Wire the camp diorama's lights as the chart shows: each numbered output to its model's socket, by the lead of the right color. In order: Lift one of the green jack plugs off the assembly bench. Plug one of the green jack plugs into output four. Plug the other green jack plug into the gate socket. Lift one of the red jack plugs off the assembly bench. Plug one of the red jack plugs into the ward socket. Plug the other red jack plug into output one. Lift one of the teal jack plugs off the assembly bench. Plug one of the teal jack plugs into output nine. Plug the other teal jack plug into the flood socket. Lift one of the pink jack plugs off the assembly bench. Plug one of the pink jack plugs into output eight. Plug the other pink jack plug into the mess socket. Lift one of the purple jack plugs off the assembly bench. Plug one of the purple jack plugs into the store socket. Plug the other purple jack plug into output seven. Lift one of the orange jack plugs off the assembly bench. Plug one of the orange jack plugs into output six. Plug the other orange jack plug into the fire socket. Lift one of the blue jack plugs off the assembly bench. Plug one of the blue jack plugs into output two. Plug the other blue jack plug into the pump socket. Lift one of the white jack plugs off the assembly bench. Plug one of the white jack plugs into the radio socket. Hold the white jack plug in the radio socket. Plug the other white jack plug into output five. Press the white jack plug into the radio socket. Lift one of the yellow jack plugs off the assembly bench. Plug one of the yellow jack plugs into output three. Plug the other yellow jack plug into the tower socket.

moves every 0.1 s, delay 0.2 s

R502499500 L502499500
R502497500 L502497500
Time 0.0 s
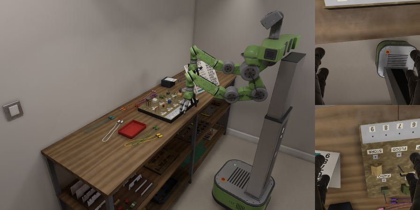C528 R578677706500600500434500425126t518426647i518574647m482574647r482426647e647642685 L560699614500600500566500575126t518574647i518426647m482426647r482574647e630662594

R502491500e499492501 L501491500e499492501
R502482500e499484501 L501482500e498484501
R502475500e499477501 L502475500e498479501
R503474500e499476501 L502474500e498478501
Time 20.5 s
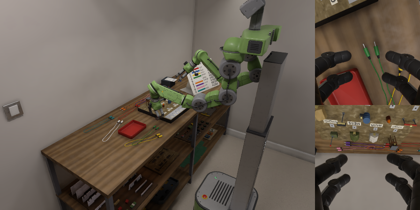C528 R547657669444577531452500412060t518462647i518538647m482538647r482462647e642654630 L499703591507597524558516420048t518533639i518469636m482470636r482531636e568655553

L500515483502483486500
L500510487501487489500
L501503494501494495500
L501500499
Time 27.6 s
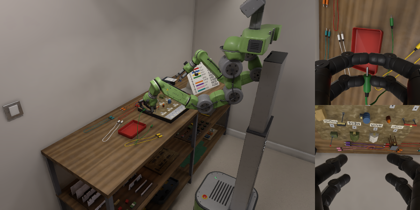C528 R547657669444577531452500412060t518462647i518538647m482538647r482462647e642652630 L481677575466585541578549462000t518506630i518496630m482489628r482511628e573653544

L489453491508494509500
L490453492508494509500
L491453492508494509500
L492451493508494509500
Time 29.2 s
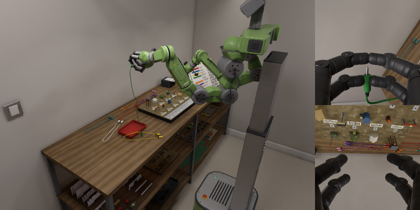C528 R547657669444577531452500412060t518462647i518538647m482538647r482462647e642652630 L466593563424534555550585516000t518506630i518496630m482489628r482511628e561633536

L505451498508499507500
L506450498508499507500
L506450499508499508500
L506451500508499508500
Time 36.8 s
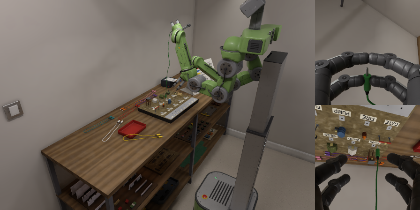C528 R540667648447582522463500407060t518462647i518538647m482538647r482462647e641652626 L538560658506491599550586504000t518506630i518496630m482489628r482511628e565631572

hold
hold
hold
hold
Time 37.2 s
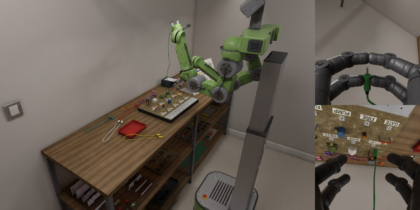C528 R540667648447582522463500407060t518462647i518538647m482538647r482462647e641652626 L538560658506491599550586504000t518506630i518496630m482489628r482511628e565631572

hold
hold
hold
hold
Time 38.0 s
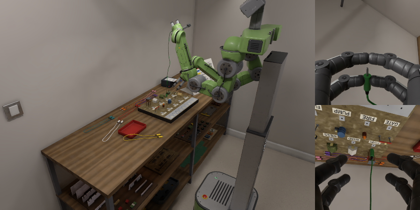C528 R540667648447582522463500407060t518462647i518538647m482538647r482462647e641652626 L538560658506491599550586504000t518506630i518496630m482489628r482511628e565631572

hold
hold
hold
hold
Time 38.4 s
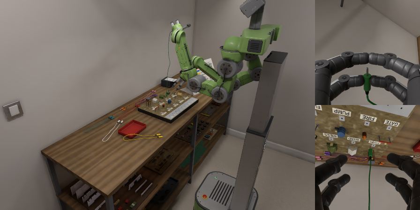C528 R540667648447582522463500407060t518462647i518538647m482538647r482462647e641652626 L538560658506491599550586504000t518506630i518496630m482489628r482511628e565631572

hold
hold
hold
hold
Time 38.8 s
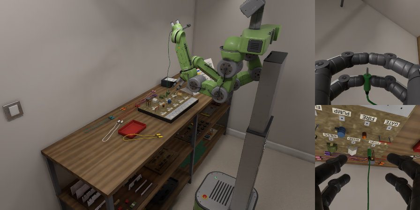C528 R540667648447582522463500407060t518462647i518538647m482538647r482462647e641652626 L538560658506491599550586504000t518506630i518496630m482489628r482511628e565631572

hold
hold
hold
hold
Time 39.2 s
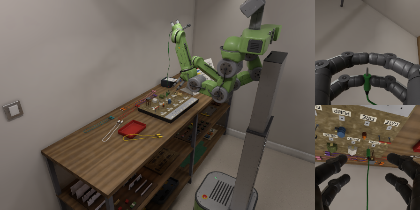C528 R540667648447582522463500407060t518462647i518538647m482538647r482462647e641652626 L538560658506491599550586504000t518506630i518496630m482489628r482511628e565631572

hold
hold
hold
hold
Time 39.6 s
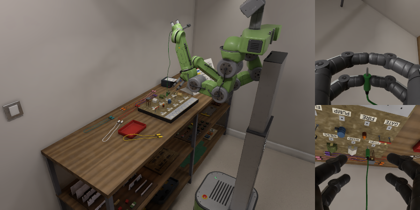C528 R540667648447582522463500407060t518462647i518538647m482538647r482462647e641652626 L538560658506491599550586504000t518506630i518496630m482489628r482511628e565631572

hold
hold
hold
hold
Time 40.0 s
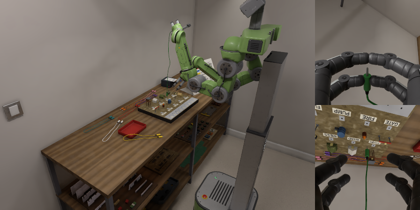C528 R540667648447582522463500407060t518462647i518538647m482538647r482462647e641652626 L538560658506491599550586504000t518506630i518496630m482489628r482511628e565631572

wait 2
R492507504500500501500t500505500i500495500m500495500r500505500
R483514508500500502500t500511500i500489500m500489500r500511500
R479517510501500502500t500512500i500488500m500488500r500512500
R480516510501500503500t500512500i500488500m500488500r500512500
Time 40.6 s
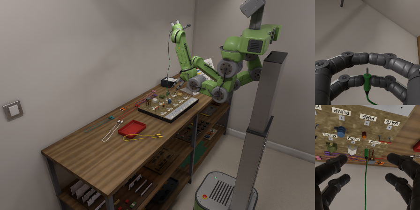C528 R539669649447582522463500407059t518463647i518537647m482537647r482463647e640653627 L538560658506491599550586504000t518506630i518496630m482489628r482511628e565631572

R480516510t500507498i500490498m500490498r500510498
R480516511501500503500t500502500i500498500m500498500r500502500
R480516511t500504499i500495499m500495499r500505499
R482515510501500502500t500511497i500485495m500485495r500515495
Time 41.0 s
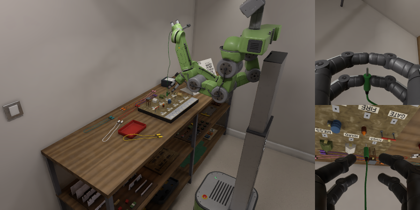C528 R529676653444580522463500407031t518477647i518524647m482524647r482476647e635655628 L538560658506491599550586504000t518506630i518496630m482489628r482511628e565631572

R489509506t500502499i500496499m500496499r500504499
Rt500497501i500503501m500504501r500497501
R501500500500500501500m500509503r500491503
R502499499
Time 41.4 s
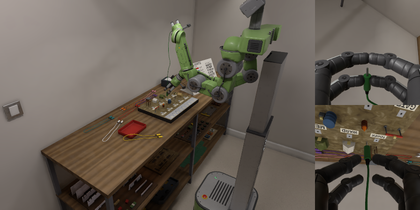C528 R521682657443579523463500407013t518484644i518513643m482513643r482487643e630656630 L538560658506491599550586504000t518506630i518496630m482489628r482511628e565631572

hold
hold
hold
hold
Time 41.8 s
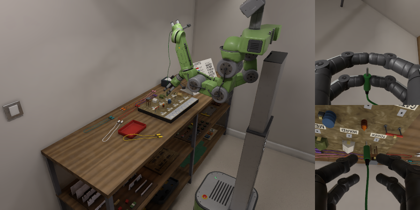C528 R522682657442578523463499407027t518478646i518521646m482522646r482478646e630656630 L538560658506491599550586504000t518506630i518496630m482489628r482511628e565631572

hold
hold
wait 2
R496499502
R492498503
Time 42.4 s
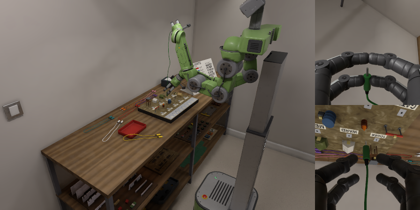C528 R521682657442578523463499407027t518478646i518521646m482522646r482478646e630656630 L538560658506491599550586504000t518506630i518496630m482489628r482511628e565631572

R494498502
hold
R501499500
hold
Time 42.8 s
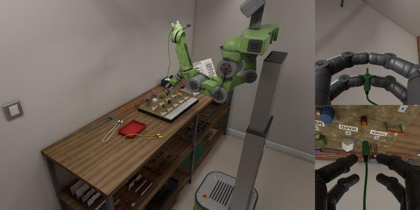C528 R519682658442578523463500407027t518478646i518521646m482522646r482478646e628655630 L538560658506491599550586504000t518506630i518496630m482489628r482511628e565631572

hold
hold
hold
hold
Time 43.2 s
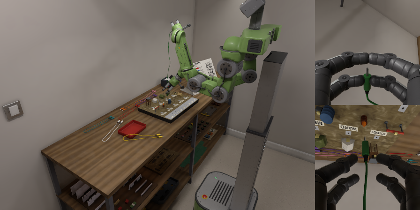C528 R519682658442578523463499407027t518478646i518521646m482522646r482478646e628655630 L538560658506491599550586504000t518506630i518496630m482489628r482511628e565631572

hold
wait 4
R501500500t500505500i500496500m500496500r500504500
R501500501
R501500501m500496500r500504500
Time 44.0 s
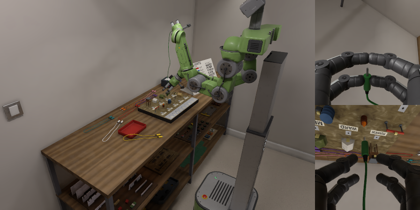C528 R519682658442578523463499407027t518478646i518521646m482522646r482478646e628655630 L538560658506491599550586504000t518506630i518496630m482489628r482511628e565631572

Rt500505500i500496500m500496500r500504500
Ri500496500m500496500r500504500
Rt500505500i500496500m500496500r500504500
Rt500505500i500496500m500496500r500504500
